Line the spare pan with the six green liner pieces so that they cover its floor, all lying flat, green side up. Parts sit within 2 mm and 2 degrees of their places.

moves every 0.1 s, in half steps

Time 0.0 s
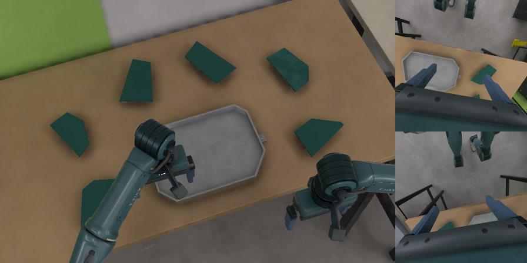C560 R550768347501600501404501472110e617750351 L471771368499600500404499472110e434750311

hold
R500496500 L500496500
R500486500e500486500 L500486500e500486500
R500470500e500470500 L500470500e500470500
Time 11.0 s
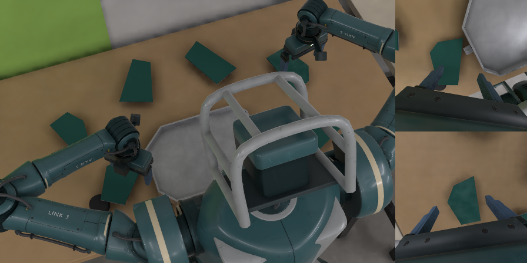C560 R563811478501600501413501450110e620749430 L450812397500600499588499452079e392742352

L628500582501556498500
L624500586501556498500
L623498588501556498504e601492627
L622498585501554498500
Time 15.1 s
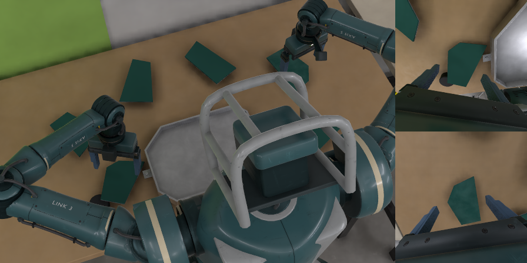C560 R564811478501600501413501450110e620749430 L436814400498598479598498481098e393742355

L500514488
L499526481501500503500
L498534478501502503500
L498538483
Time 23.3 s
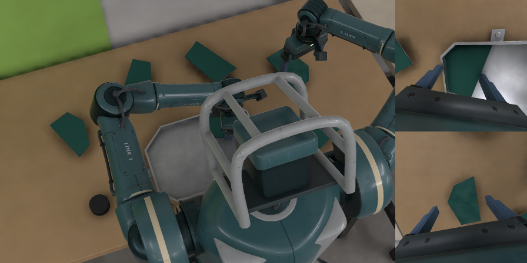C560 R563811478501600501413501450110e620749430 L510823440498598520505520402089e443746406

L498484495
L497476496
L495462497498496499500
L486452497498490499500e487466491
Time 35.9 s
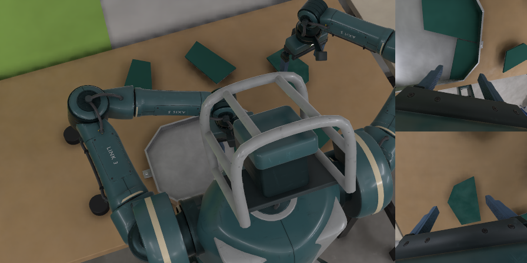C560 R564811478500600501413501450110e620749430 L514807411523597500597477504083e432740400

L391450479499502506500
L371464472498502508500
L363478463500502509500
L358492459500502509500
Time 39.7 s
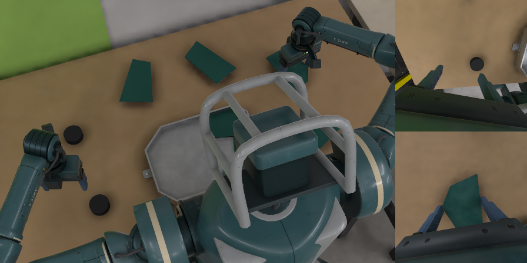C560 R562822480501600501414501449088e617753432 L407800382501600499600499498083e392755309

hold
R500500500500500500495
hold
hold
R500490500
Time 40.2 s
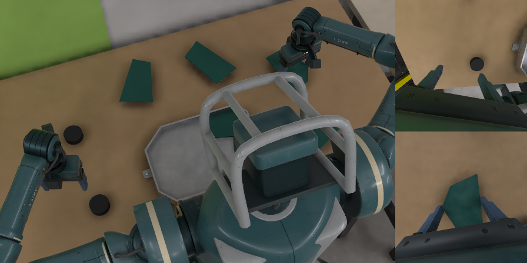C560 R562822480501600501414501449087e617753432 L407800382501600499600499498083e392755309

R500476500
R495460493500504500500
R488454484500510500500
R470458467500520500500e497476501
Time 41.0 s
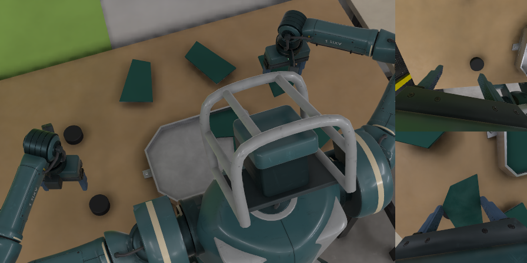C560 R547810466501600501402501480087e615747433 L407800382501600499600499498083e392754309

R395504401500568500500e440490531
R391506399499568502500e424490534
R392504402499568502500e411492533
R393504400499570502500e401494530
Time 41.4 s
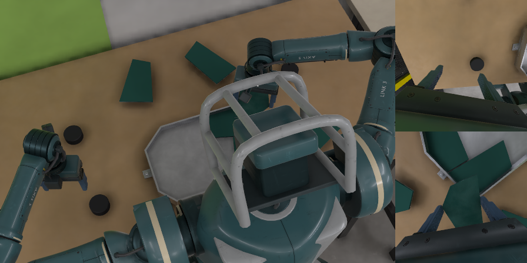C560 R525811446502600501404501528087e599745440 L407800382501600499600499498083e392754309

R393502400499570502500e391494524
R396498404499570502500
R399498406499570502500
R401496402500570500500
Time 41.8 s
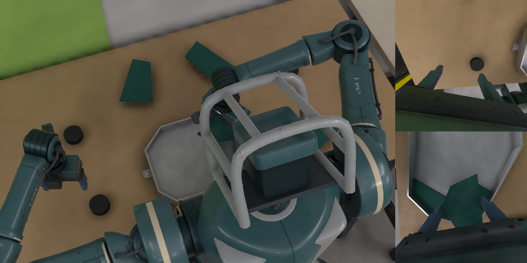C560 R503811426501600500429501571087e576744444 L407800382501600499600499498083e392755309

R402494400500568500500
R401498402499566502500
R403506410499560502500
R421516427500550500500
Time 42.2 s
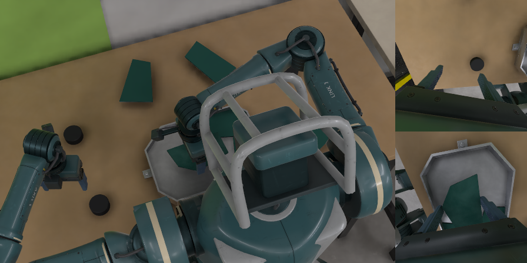C560 R485811408501600499464502593087e549745439 L407800382501600499600499498083e392755309

R442520448500538500500
R465522469501524503500
R481522485501514503500
R491520495
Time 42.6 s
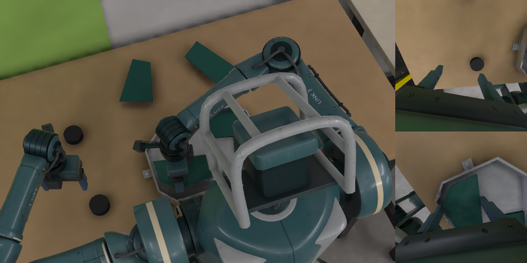C560 R475816398500600499488501599087e538747435 L407800382501600499600499498083e392755309

R498516499
R500510500
hold
hold
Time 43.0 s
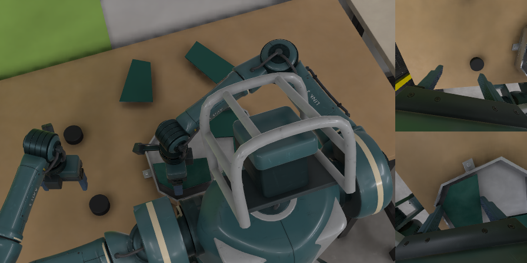C560 R474818397500600499488501599087e538749434 L407800382501600499600499498083e392755309

hold
R500502500
R500508500501502498500
R500514500
R499518502
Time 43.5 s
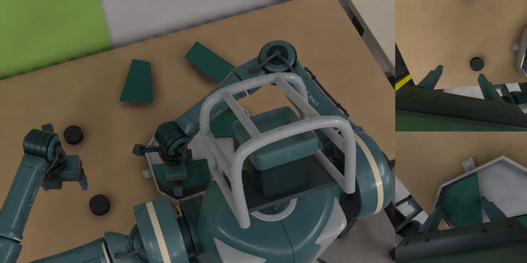C560 R474820397501600499489501599087e537749434 L407800382501600499600499498083e392755309

R501520503
R502520501
R500514500
R498508499
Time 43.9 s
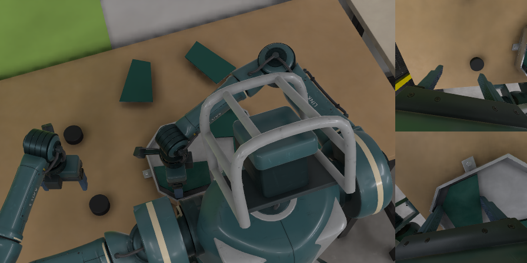C560 R474824398501600499489501599087e537751434 L407800382501600499600499498083e392755309

R498504499
hold
hold
R500500500
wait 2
R500500500
R501502503
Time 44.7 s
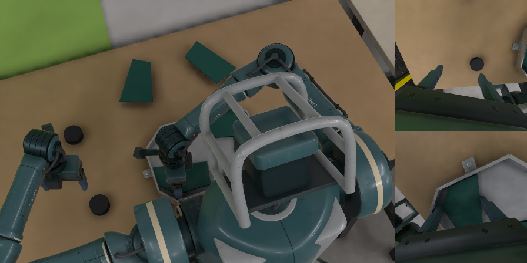C560 R474825398501600499489501599087e537752434 L407800382501600499600499498083e392755309

hold
hold
hold
R500500500500498500514
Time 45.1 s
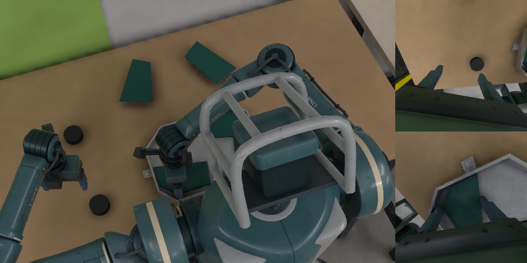C560 R474825398501600499489501599087e537752434 L407800382501600499600499498083e392755309

R500500500500498500506
hold
hold
R500498500493500501500
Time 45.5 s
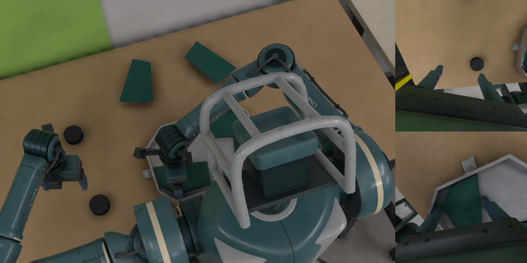C560 R474825398501600499488501599093e537752434 L407800382501600499600499498083e392755309

R500492500480500498500
R502488501471502498500
R504488502470502497500
R510492503479500497500
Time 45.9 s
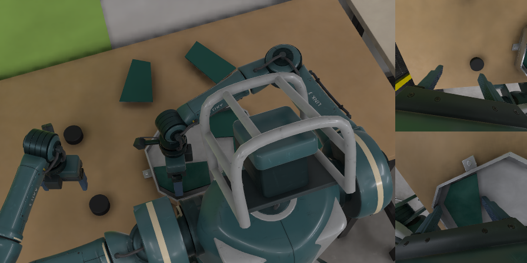C560 R474823399502598480489520597093e541756437 L407800382501600499600499498083e392755309

R518496501489500499500
R519500499
R514500499498502499500
R508500498
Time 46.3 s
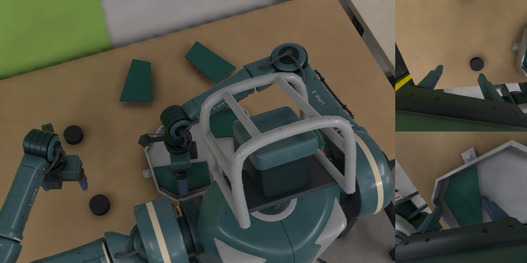C560 R478822399503597477490523597093e545757438 L407800382501600499600499498083e392755309

R504500493
R501500487
R500500479
R502500476e490490497
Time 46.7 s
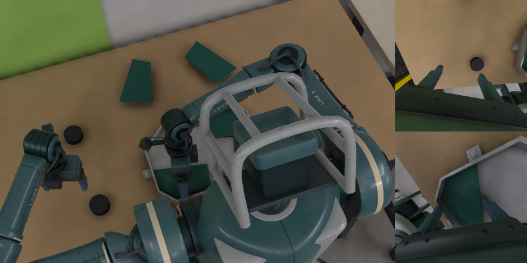C560 R478822396503597477490523597093e544757438 L407800382501600499600499498083e392755309

R501500478e490492497 Le500498500
R501500482
R501500489
hold
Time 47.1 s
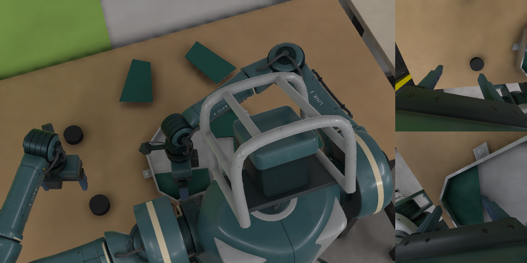C560 R478822393503597478490522597094e543756437 L407800382501600499600499498083e392754309

hold
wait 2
R502498501
R501492503
R500482504
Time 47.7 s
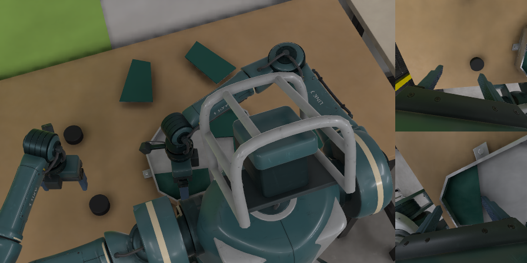C560 R478821393503597477490523597093e543755437 L407800382501600499600499498083e392755309

R500474504
R500460509502502501500
R500448516502504501500
R505446541503510499500
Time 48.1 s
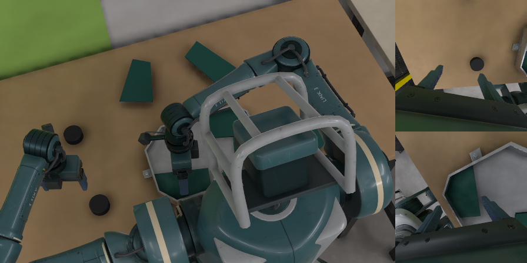C560 R478814395502598478491522597093e545751438 L407800382501600499600499498083e392755309

R511450568503518499500
R520460605506528501500
R526472631507534499500
R531486647508536498500
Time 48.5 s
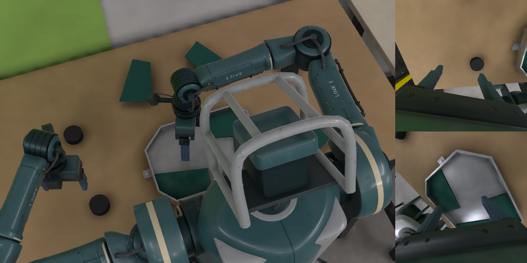C560 R483805419498598482512518598093e556746442 L407800382501600499600499498083e392755309

R531498652509538496500
R530504653511538497500
R528504652511538497500
R528504652511540497500
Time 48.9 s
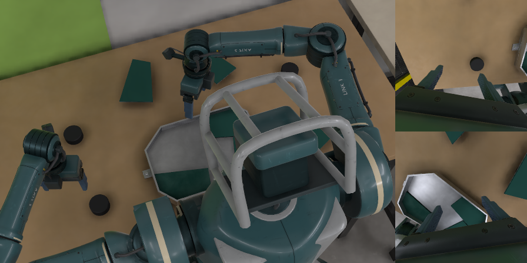C560 R489805450496599489539511591093e565746443 L407800382501600499600499498083e392755309

R526504651509540496500
R527504650509538496500
R528504643510536494500
R527510625508532493500
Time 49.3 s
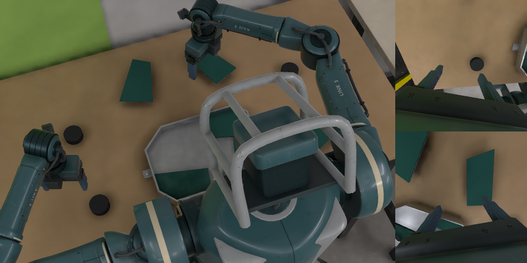C560 R495806481498600496563505578093e562747443 L407800382501600499600499498083e392755309

R521516603507526495500
R511518568505516498500
R505518537503510499500
R498518515503504499500
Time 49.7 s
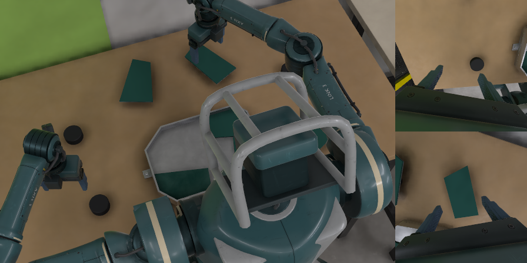C560 R498809493499600498571502570093e553751441 L407800382501600499600499498083e392755309

R497514505
R496510500
hold
hold
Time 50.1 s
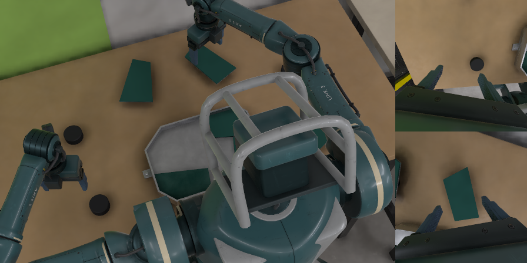C560 R498811493499600499571501570093e552752441 L407800382501600499600499498083e392755309

hold
hold
R501508498
R504516497
R506526497
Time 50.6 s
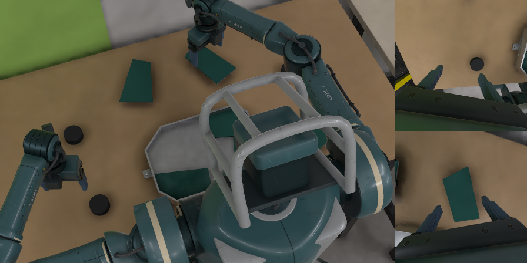C560 R498813493499600499571501570093e552753441 L407800382501600499600499498083e392755309

R508532498
R504536497
R500534500
R497526501
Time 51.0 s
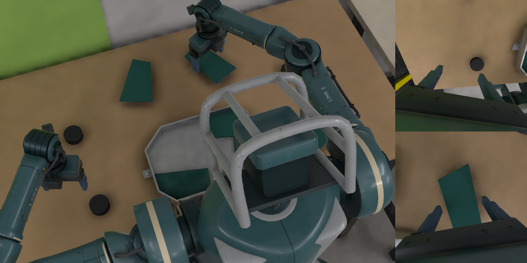C560 R498820493499600499571501570093e553756441 L407800382501600499600499498083e392755309

R499516502
R500510500
hold
R502502501
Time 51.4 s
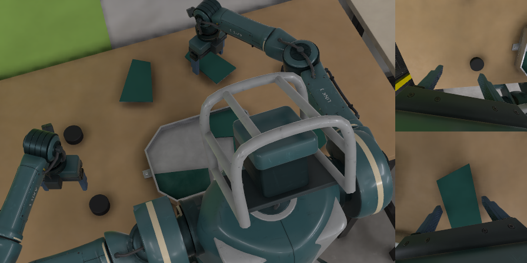C560 R498822493499600499571501570093e552758441 L407800382501600499600499498083e392755309

hold
hold
hold
R500500500500500500479
hold
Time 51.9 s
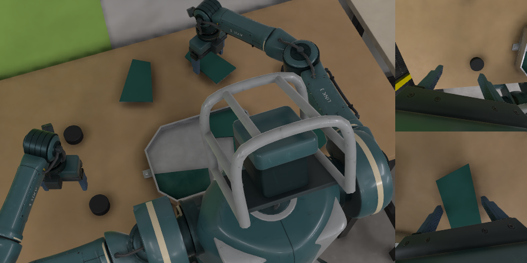C560 R499822493499600499571501570086e553758441 L407800382501600499600499498083e392755309

hold
hold
hold
hold
R500500500500500500496
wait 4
R500490500
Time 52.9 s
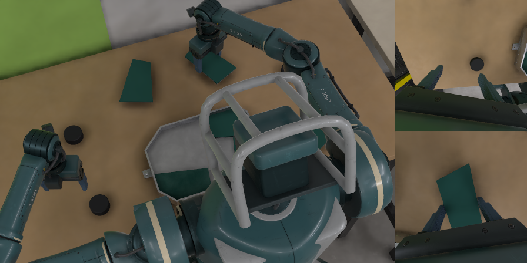C560 R499822493499600499571501570075e553758441 L407800382501600499600499498083e392755309

R501478498
R501462494500494500500
R502456483500484500500
R501456464500470500500
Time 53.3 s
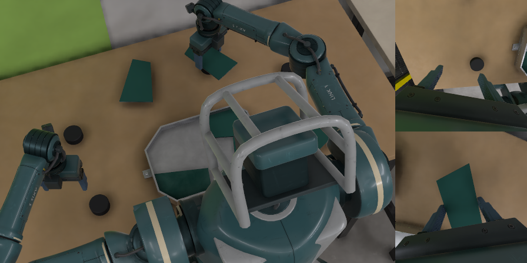C560 R499814490499600499565501576075e556754442 L407800382501600499600499498083e392755309

R503466445498454499500
R503480424498434499500e555472508
R506492407500420500500e558476507
R506498398500412500500
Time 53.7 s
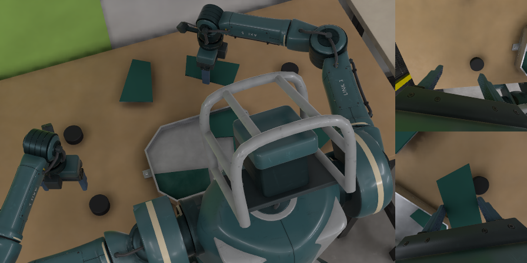C560 R499811474500600500522500598075e567748444 L407800382501600499600499498083e392754309

R506500394498408499500
R504498393498406499500
R505500387498406499500
R507500387498406499500
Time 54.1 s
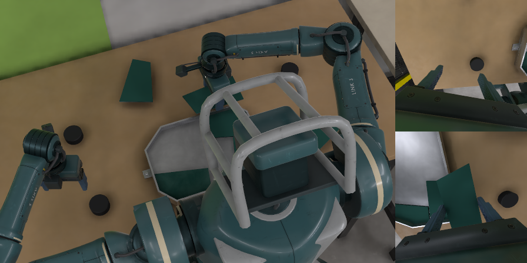C560 R500811451501600500457500590075e575747444 L407800382501600499600499498083e392755309

R508500390498406499500
R507498392498408499500
R507498392498408499500e496492500
R510502396498410499500e487492499
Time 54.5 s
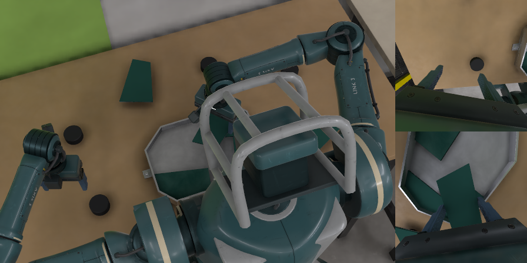C560 R502810428501600501410501544075e576746444 L407800382501600499600499498083e392755309

R508506402498414499500
R505514416497428501500
R501520436497446501500
R502524460500466500500
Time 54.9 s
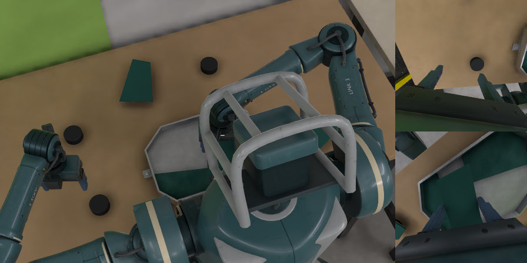C560 R503814412501600500400501497075e571747444 L407800382501600499600499498083e392754309

R501524478500480500500
R501520489
R502516496
R501510498
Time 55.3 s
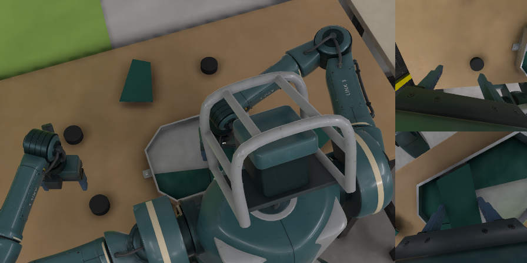C560 R503818410501600500400501492075e570749444 L407800382501600499600499498083e392754309

hold
hold
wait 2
R501504498
R501508498
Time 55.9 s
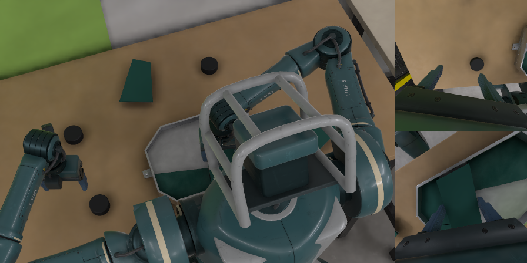C560 R503819410501600500400501492075e570750444 L407800382501600499600499498083e392754309

R502512496
R502514496
R500516496
R500514496
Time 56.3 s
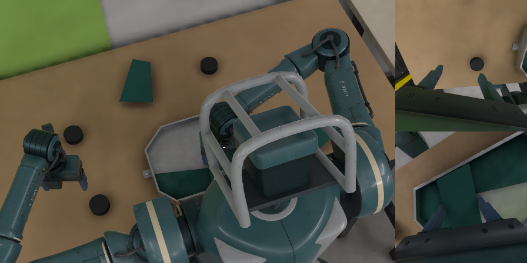C560 R504822409501600500400501492075e569752444 L407800382501600499600499498083e392754309

R502512496
R502510496
R500506500
R500504500
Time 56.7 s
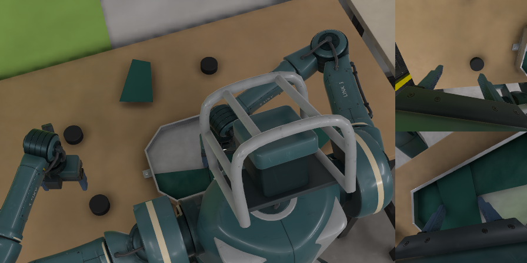C560 R504824408501600500400501492075e569753444 L407800382501600499600499498083e392754309

hold
R500500500
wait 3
R499500502500500500514
R499500502500500500506
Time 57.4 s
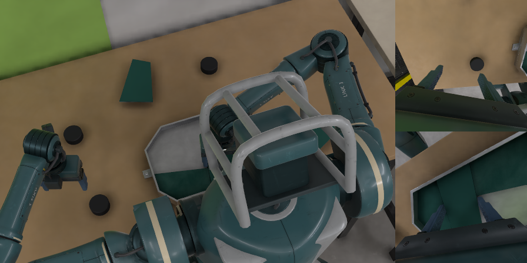C560 R504824409501600500400501492080e569753444 L407800382501600499600499498083e392754309

hold
hold
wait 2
R500488500
R502474501
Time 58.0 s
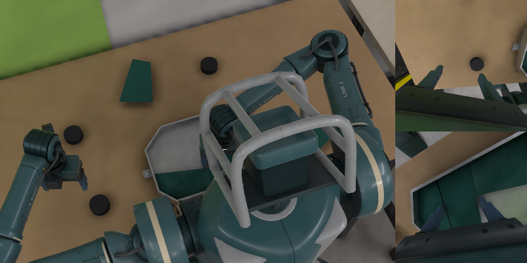C560 R504823409501600500400501492081e569753444 L407800382501600499600499498083e392754309

R510460503500504500500
R524452506500508500500
R553446516500522500500
R582442525500534500500e601460491
